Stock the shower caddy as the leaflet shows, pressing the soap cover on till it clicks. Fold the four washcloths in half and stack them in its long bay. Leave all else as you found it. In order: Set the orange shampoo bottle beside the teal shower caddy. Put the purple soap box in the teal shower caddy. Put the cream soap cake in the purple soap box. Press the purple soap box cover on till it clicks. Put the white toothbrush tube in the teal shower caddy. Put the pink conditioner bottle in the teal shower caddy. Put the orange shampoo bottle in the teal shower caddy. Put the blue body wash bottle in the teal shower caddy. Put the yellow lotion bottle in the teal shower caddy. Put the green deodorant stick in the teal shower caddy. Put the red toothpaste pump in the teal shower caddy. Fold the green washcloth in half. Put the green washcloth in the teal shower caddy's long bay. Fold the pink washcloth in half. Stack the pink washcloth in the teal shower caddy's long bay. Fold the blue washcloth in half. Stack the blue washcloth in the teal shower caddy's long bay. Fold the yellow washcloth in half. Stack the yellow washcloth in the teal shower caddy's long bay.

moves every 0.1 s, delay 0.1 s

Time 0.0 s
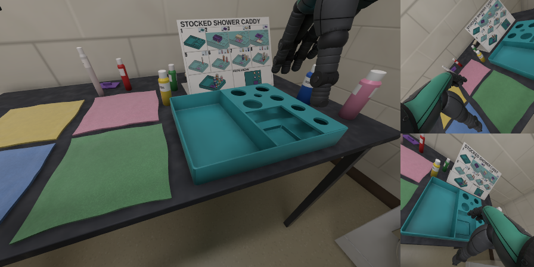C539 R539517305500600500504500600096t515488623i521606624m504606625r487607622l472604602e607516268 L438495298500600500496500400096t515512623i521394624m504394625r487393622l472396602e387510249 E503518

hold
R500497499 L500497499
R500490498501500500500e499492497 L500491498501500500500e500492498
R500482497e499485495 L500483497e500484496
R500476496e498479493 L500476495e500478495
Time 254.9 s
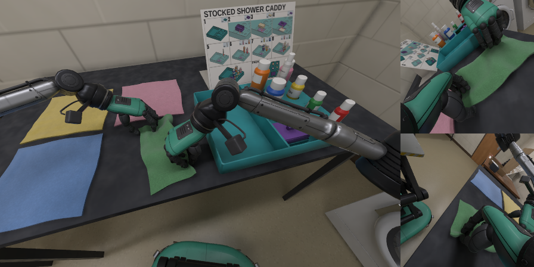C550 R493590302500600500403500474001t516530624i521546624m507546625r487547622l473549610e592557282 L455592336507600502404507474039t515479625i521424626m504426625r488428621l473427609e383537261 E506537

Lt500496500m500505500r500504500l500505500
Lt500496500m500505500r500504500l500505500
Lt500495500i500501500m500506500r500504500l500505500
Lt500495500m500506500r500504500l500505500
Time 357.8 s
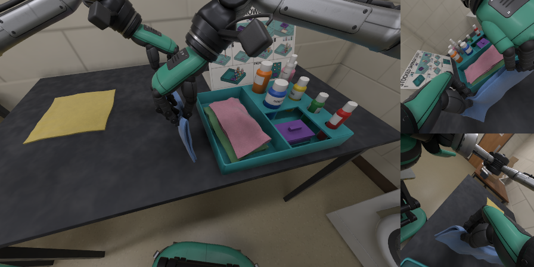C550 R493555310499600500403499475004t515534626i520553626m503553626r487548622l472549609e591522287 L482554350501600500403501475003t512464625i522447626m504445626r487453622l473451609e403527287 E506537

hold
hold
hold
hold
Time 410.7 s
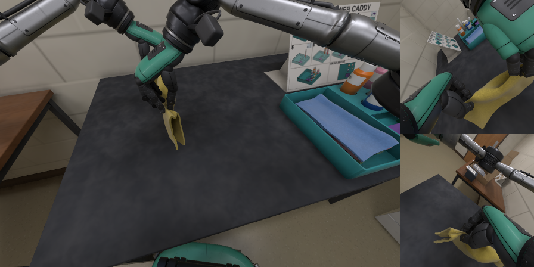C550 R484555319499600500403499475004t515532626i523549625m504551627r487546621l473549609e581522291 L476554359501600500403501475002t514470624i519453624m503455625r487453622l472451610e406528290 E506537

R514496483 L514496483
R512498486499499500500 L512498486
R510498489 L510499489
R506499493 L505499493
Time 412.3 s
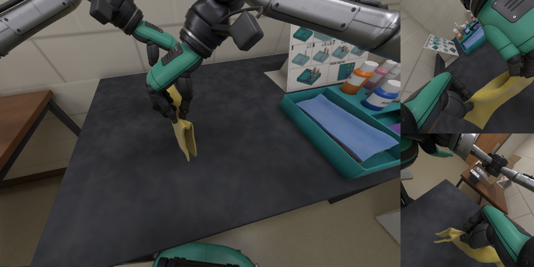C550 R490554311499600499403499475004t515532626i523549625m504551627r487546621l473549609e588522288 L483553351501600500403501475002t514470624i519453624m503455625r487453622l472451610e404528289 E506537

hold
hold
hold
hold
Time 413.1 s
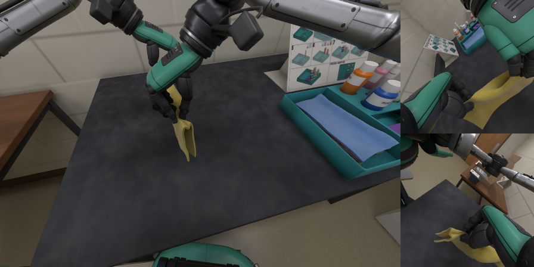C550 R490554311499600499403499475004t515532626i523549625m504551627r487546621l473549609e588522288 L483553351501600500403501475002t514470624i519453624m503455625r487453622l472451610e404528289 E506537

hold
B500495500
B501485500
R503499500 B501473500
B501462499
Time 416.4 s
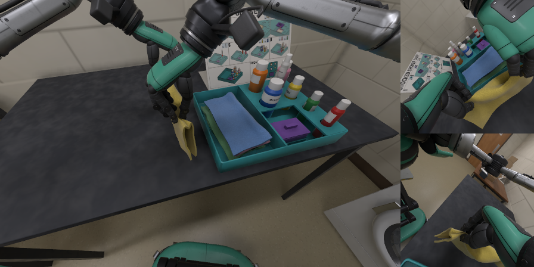C550 R490553311499600499403499475004t515532626i523549625m504551627r487546621l473549609e588522288 L483553351501600500403501475002t514470624i519453624m503455625r487453622l472451610e404528289 E506537

hold
hold
hold
hold
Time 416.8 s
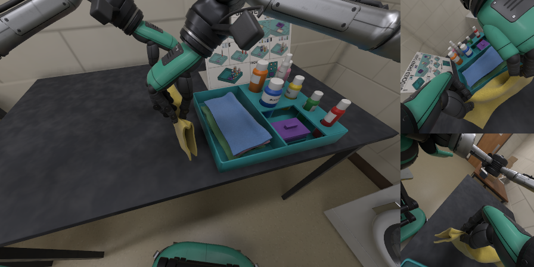C550 R490553311499600499403499475004t515532626i523549625m504551627r487546621l473549609e588522288 L483553351501600500403501475002t514470624i519453624m503455625r487453622l472451610e404528289 E506537

hold
hold
hold
hold
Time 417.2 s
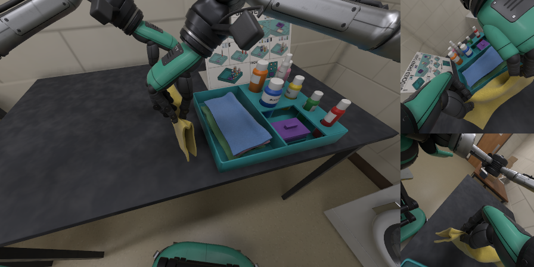C550 R490553311499600499403499475004t515532626i523549625m504551627r487546621l473549609e588522288 L483553351501600500403501475002t514470624i519453624m503455625r487453622l472451610e404528289 E506537

hold
hold
hold
hold
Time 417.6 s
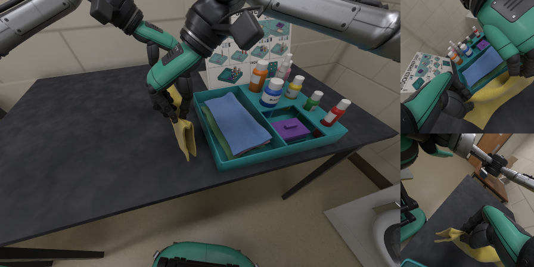C550 R490553311499600499403499475004t515532626i523549625m504551627r487546621l473549609e588522288 L483553351501600500403501475002t514470624i519453624m503455625r487453622l472451610e404528289 E506537

hold
hold
hold
hold
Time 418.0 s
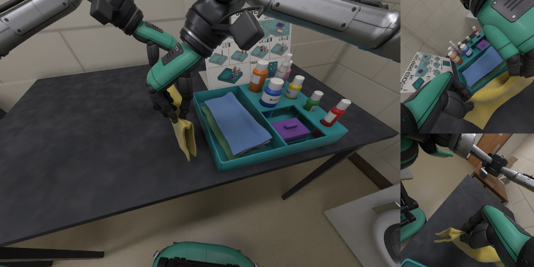C550 R490553311499600499403499475004t515532626i523549625m504551627r487546621l473549609e588522288 L483553351501600500403501475002t514470624i519453624m503455625r487453622l472451610e404528289 E506537

R508500502 L508500502
R517501505 L516501505
R523502507 L522503507
R525503508 L523504507
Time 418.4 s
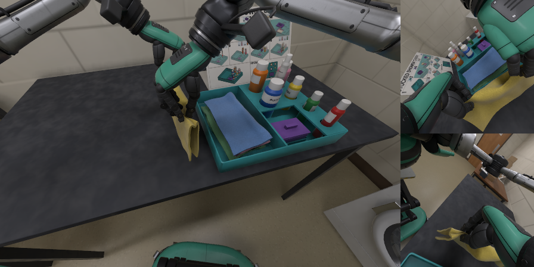C550 R496554313499600500403499475004t515532626i523549625m504551627r487546621l473549609e592524287 L488554353501600500403501475002t514470624i519453625m503455625r487453622l472451610e408528292 E506537

R525503508500499499500 L523505507500499501500
R525504507 L523505507
R524505506e515501491 L524505507
R525506506 L525506506
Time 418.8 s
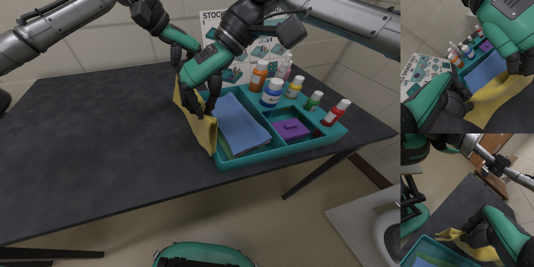C550 R507556317500600500404500474004t515532626i523549625m504551627r487546621l473549609e599526283 L498556356500600499403500474002t514470624i519453624m503455625r487453622l472451610e416528296 E506537

R525507507 L525507506
R525509507 L524508506
R524509506 L523509506e517499507
R523509506 L523510506
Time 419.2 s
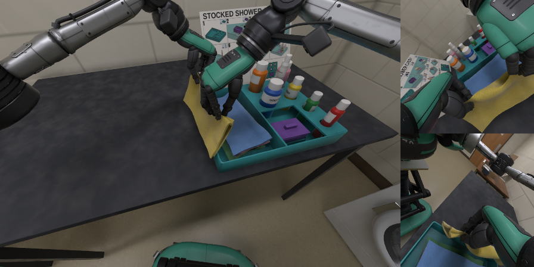C550 R517560319500600500404499474004t515532626i523549625m504551627r487546621l473549609e604528279 L508560359500600499403500474002t514470624i519453624m503455625r487453622l472451610e425528300 E506537

R522511506 L523510506
R522512506 L523511505
R522514505e511503490 L522513505
R522515505 L521514505
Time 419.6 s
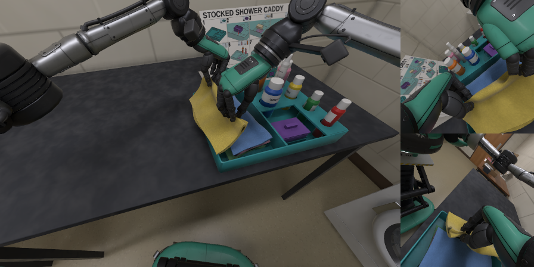C550 R527565322500600499404499474004t515532626i523549625m504551627r487546621l473549609e609531276 L518565362500600499403500474002t514470624i519453624m503455625r487453622l472451610e433530303 E506537

R521515505 L520515505
R520516505 L520517505
R520516505 L520516506
R519516505 L519516505
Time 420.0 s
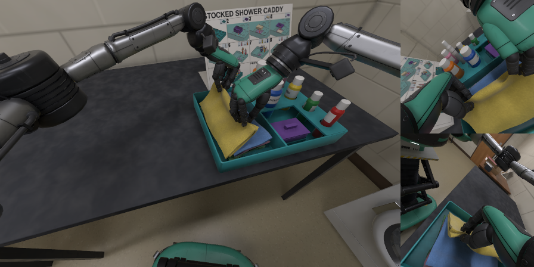C550 R536572324500600500404500474004t515532626i523549625m504551627r487546621l473549609e613534272 L527572364500600499403500474002t514470624i519453624m503455625r487453622l472451610e442533304 E506537

R517516504 L518516504
R514515504 L516516503
R512515503 L512515503t503482495
R510514503 L509513503
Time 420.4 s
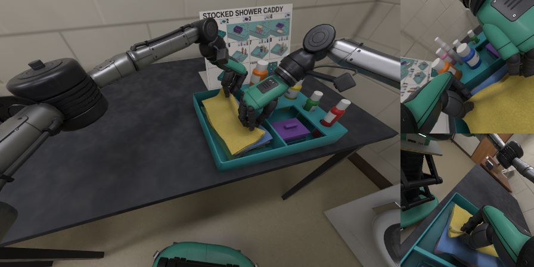C550 R542579326500600499404499474004t515532626i523549625m504551627r487546621l473549609e614537270 L534579366500600499403500474002t514470624i519453625m503454625r487453622l472451610e449536305 E506537

R508512502 L507511502
R505509501 L506509501
R503505500501500500500 L503505500
hold
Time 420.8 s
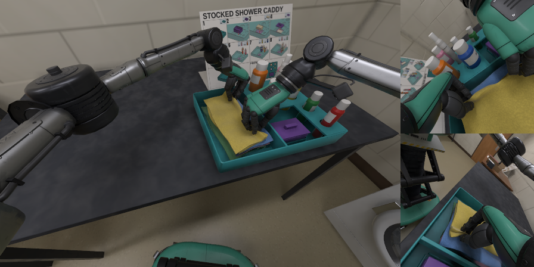C550 R545583327500600500404500474004t515531626i523549625m504551627r487545621l473549609e615539269 L536583367500600500403500474002t514470624i519452625m503454625r487453622l472451610e453537305 E506537

R500500500
hold
Ri497490496m500491496l499500500 Li500510496m501504498
Rt501518494i498497498m500498497r500506501l498506501 L500500500t503488496i501503498m501498499r500495500l499495500
Rt501503498i500511501m500511500r499514502l498513501 Lt502497499i502490501m500489501r500491500l499488501
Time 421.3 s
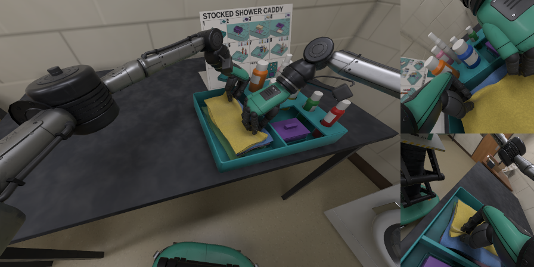C550 R545583327500600500404500474004t514532626i522549625m504551627r487546620l473549609e615539269 L536583367500600500403500474002t514470624i520452625m504454625r487453622l472451610e452537305 E506537

Rt501493499i500518501m501514499r500522501l499520501 Lt501503500i501483502m500481501r499482500l499481500
Rt501490499i499519500m500517498r500517501 Lt501505501i500482501m500483501r500486500l500486500
Rt501489499i499517499m500512498r501509499l501508499 Lt501506501i500482499m500488499r501492499l501493499
Rt500495500i500507499m500507499r500507500l502506499 Li500493499m500495499r501494500l501495499
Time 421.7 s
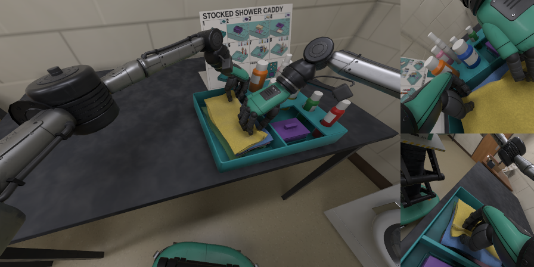C550 R545583327500600500404500474026t515526625i521566626m504567625r487566622l471568610e615539269 L536583367500600500403500474022t515472624i521436626m504436626r487436622l471434610e452537305 E506537

Rt500499500m500502500r500504500 Lt500501500i500498500
Ri500499500 Li500502500
Rr500501500l500501500 Li500502500
hold
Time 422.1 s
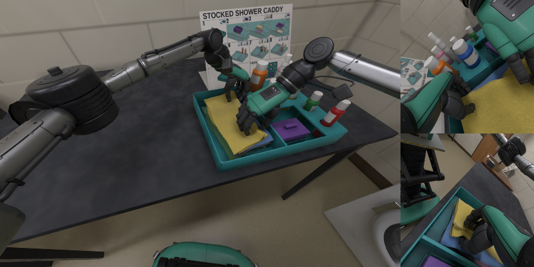C550 R545583327500600500404500474033t515523624i521570625m504571625r487570622l473573609e615539269 L536583367500600500403500474027t515474625i521432625m504433625r488432622l472430609e452537305 E506537

hold
R500491500 L500491500
R500481500e500490501 L499481500e498488501
R499472500 L498472499
R498468499 L496468499
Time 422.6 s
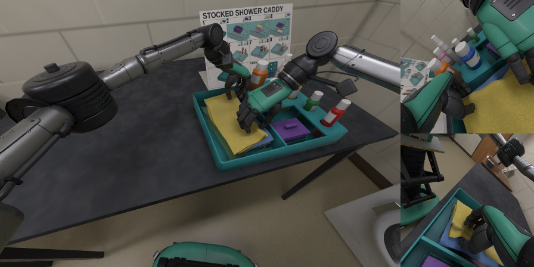C550 R545578327500600500404500474033t515523624i521570625m504571625r487571622l473573609e615535269 L536578367500600500403500474027t515474625i521433625m504433625r488432622l472430609e452533305 E506537

R493467497 L491466497
R488468496 L485468496
R482473495 L479473496
R478479495e492489508 L476479495
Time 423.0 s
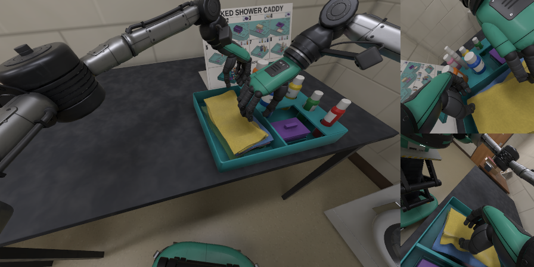C550 R541564326500600501404500474033t515523624i521570625m504571625r487571622l473573609e613531272 L531564365500600500403500474027t515474625i521433625m504433625r488432622l472430609e446528305 E506537

R477486495 L476486496
R479490495 L478490497
R481494496 L480494497e482497497
R485496497 L484496498e485497497
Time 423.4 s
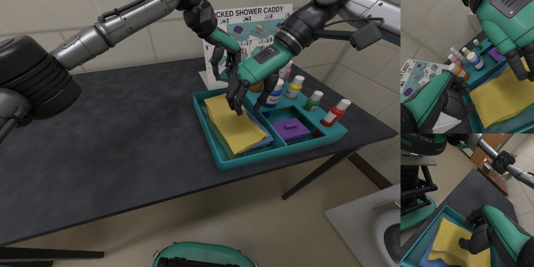C550 R532559324500600500404500474033t515523624i521570625m504571625r487571622l473573609e610528275 L521558364500600500403500474027t515474625i521433625m504433625r488432622l472430609e437527303 E506537

R491498498 L490498498
L497500499
hold
hold
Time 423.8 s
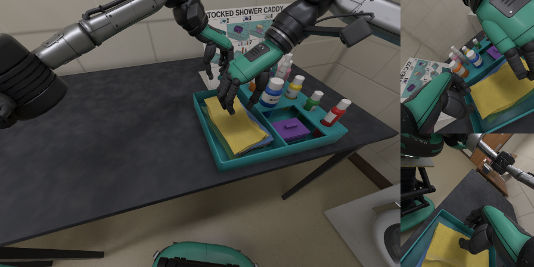C550 R529558323500600500404500474033t515523624i521570625m504571625r487571622l473573609e609528276 L518558363500600500403500474027t515474625i521433625m504433625r488432622l472430609e435527303 E506537

hold
hold
R496491498500501500500t500494500i500506500m500506500r500506500l500506500 L486493493500499500500t500505500i500495500m500494500r500495500l500495500
R493482497t500489500i500512500m500511500r500512500l500509500 L473486486500498500500t500511500i500489500m500489500r500490500l500489500
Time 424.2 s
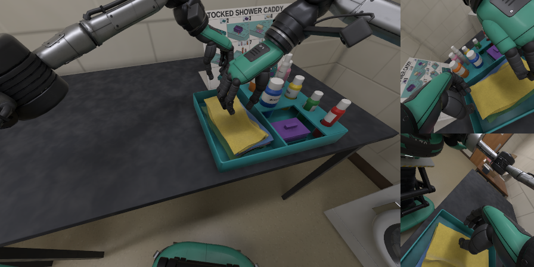C550 R528557323500600500403500474034t515522624i521571625m504572625r487572622l473574609e608528276 L516557362500600500404500473028t515475625i521432625m504432625r488431622l472429609e432526302 E506537

R489475496500501500500t500484500i500516500m500516500r500516500l500516500 L463481482500497500500t500516500i500484500m500485500r500489500l500486500
R488474495t500482500i500518500m500517500r500518500l500514499 L459481479500496500500t500518500i500482500m500484501r500487500l501487500
R487475495500501500500t500481500i500515500m500518500r500516500l500513497e492485504 L458483478500496500500t500518500i500482500m500482500r500484500l501487499e459494481
R485477495500502500500t500484500i500518499m500518500r500517500l500514494 L458484478499496500500t500517500i500483500m500481500r500484500l500487497e461494478
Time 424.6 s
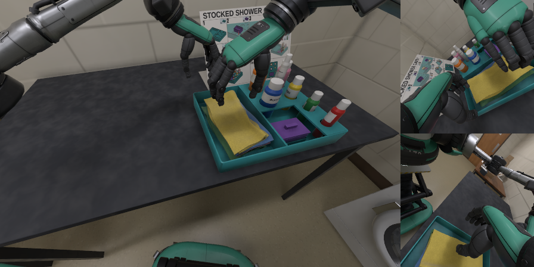C550 R523546321500600500403500475075t515502625i521592626m504592625r487593622l472591608e606523278 L500550354500600501405501468068t515494625i521411626m504412626r488415622l473411609e416525296 E506537

R484479495500504500500t500486498i500514499m500515500r500514500l500510495 L458485478499495500500t500518498i500483498m500481499r500479500l500488495e463496476
R483481495500505500500l500507496 L457487477499493500500l499489495
R482483495500507500500l500505497 L457489476499490500500i500494499r500490499l499492496
R480484494500508500500 L457490476499488500500
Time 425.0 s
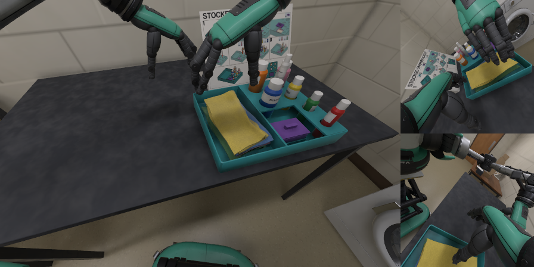C550 R516538319500600500401500483096t515489623i521604625m504606625r487606622l472602603e602518280 L482544345501600501409501458096t515511623i521394624m504394625r488395622l472397603e400524284 E506537

R480484493500509500500 L458490475499487501500
R479485493500510500500l500500501 L458490474499487501500r500499500
R478487494500509500500 L460491475500488500500
R478490494500508500500l499500500 L462493477499488500500
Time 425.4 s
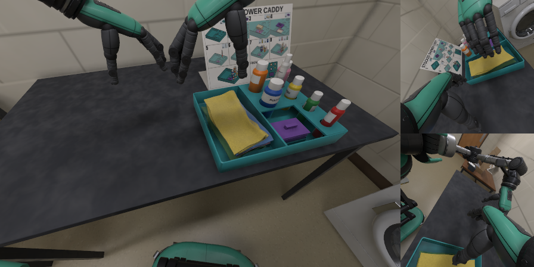C550 R507532317500600500400500496096t515488623i521604625m504607625r487606622l472604602e598513281 L464540334500600501418501442096t515512623i521394624m504394625r488393621l472396602e387525268 E506537

R480491495500507500500l500501500 L466494480499489500500
R482493495501507500500e493488501 L470495482499491500500
R485494496501506501500e493489500 L475497484499493501500
R488496497500504501500e496492499 L480498487500494501500
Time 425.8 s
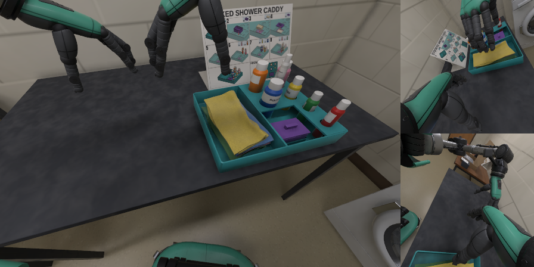C550 R499529315500600500400500507096t515488623i521604625m504607625r487606622l472604602e595509282 L451539326500600500427500431096t515512623i521394624m504394625r488393622l472396602e381526255 E506537

R493498498e495495501 L489499493
R498499500500501500500e499501501
Re499501501 L500499500499500500500
hold
